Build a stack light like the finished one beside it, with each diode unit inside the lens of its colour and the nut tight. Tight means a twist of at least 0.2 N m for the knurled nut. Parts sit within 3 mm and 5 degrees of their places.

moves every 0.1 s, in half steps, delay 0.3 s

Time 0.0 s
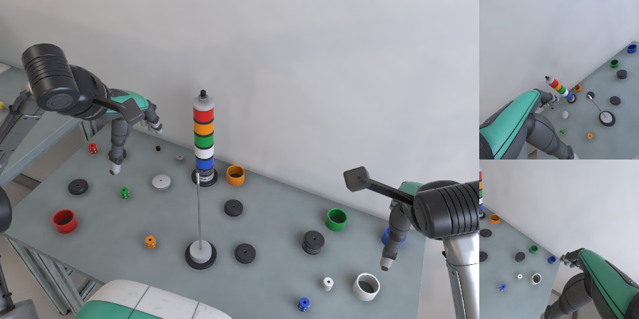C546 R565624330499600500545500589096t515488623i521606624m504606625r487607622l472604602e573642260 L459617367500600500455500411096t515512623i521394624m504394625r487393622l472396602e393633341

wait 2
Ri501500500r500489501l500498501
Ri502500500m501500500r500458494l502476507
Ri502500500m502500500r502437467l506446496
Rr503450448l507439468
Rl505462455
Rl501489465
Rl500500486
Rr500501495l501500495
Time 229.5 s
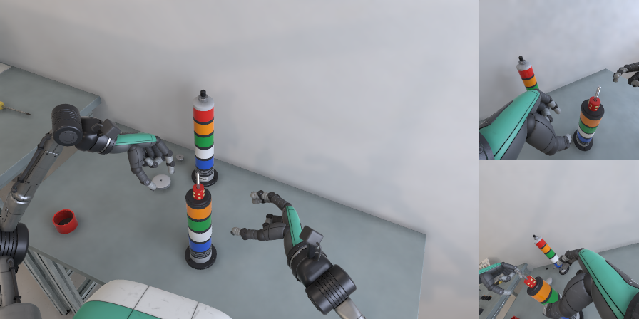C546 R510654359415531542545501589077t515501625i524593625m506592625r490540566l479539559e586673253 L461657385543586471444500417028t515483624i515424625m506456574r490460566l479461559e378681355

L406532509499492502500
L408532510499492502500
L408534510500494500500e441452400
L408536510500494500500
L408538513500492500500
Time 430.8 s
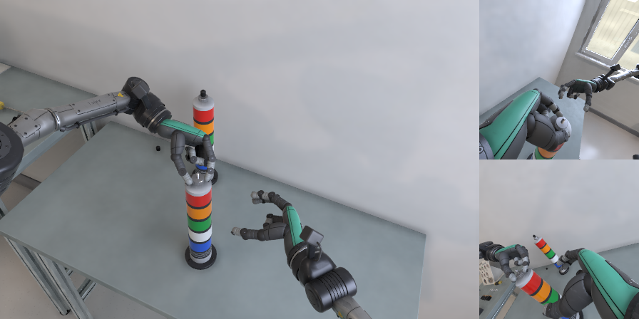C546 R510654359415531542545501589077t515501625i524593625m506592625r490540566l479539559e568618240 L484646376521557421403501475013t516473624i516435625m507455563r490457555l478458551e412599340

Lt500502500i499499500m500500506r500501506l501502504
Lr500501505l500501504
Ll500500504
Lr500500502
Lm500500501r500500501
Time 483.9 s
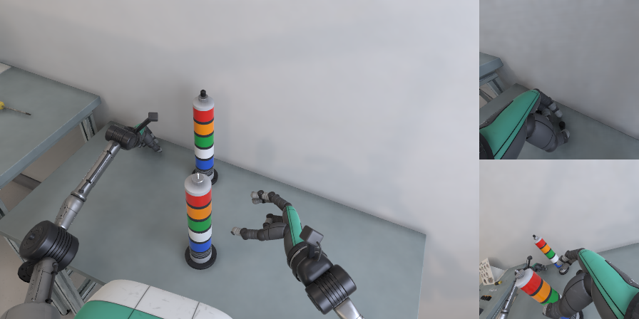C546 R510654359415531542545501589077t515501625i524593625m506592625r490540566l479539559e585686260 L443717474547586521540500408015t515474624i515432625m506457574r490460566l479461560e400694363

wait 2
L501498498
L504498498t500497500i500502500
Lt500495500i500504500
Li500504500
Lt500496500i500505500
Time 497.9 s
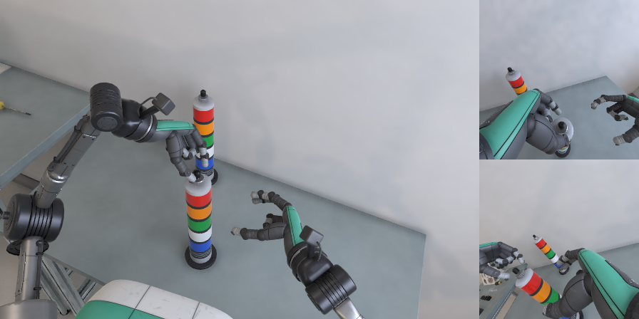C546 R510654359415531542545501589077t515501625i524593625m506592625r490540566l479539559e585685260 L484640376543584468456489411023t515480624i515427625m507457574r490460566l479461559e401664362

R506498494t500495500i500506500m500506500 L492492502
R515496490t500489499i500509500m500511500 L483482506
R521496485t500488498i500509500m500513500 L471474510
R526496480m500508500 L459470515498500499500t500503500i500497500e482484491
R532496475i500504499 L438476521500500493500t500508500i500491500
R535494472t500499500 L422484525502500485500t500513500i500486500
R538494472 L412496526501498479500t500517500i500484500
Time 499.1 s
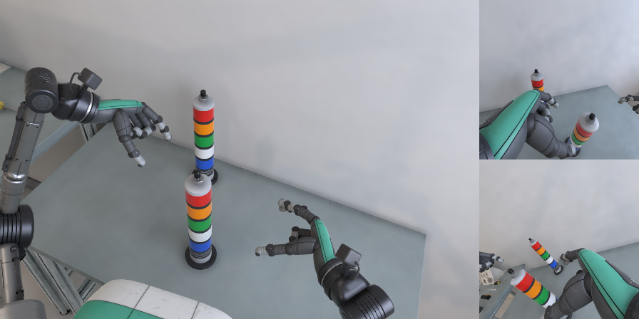C546 R523652350415531543545501589096t515488623i524606624m506606625r490540566l479539559e588685245 L460633385556577469455496411057t515502625i515404626m507456574r490460566l478461559e387668358

R515490486 L464496509501500491500
R510502487 L474502505501498494500i500499500
L488498504
L496500502
hold
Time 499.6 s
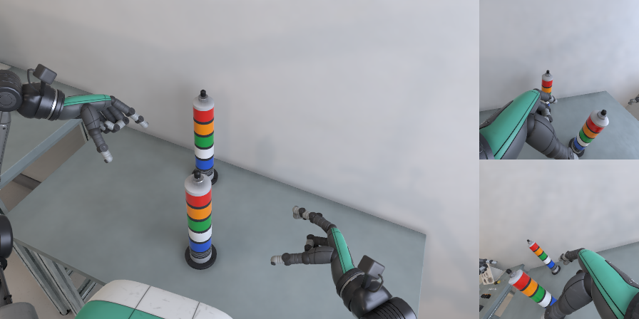C546 R529651345415530543545501589096t515488623i524606624m506606625r490540566l479539559e588685237 L447632389563571469455500411072t515512623i515395624m507456574r490460566l478461559e376672353

R500498500
hold
hold
hold
hold
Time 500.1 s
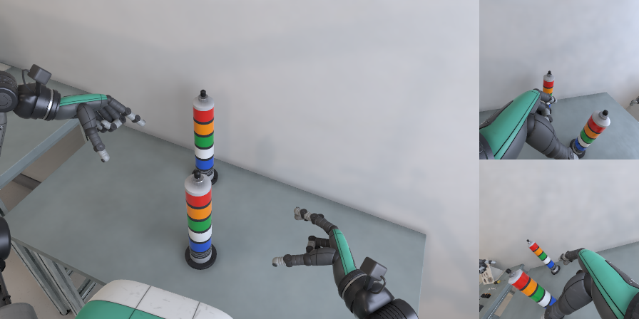C546 R530651345415531542545501589096t515488623i524606624m506606625r490540566l479539559e588685236 L446632389564571469456501410072t515512623i515394624m507456574r490460566l478461559e375672352

hold
hold
hold
hold
hold
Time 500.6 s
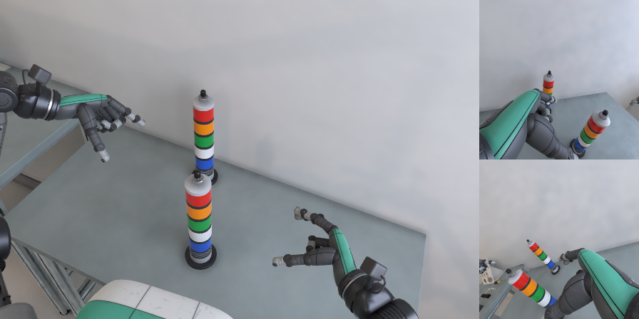C546 R530651345415531542545501589096t515488623i524606624m506606625r490540566l479539559e588685237 L446632389563571469456501410072t515512623i515394624m507456574r490460566l478461559e375672352

hold
hold
hold
hold
hold
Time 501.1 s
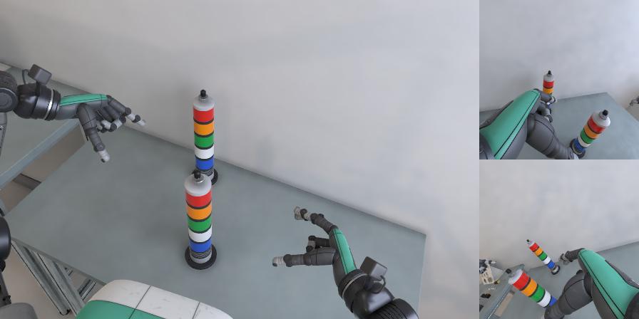C546 R530651345415531542545501589096t515488623i524606624m506606625r490540566l479539559e588685237 L446632389563571469456501410072t515512623i515394624m507456574r490460566l478461559e375672352

done
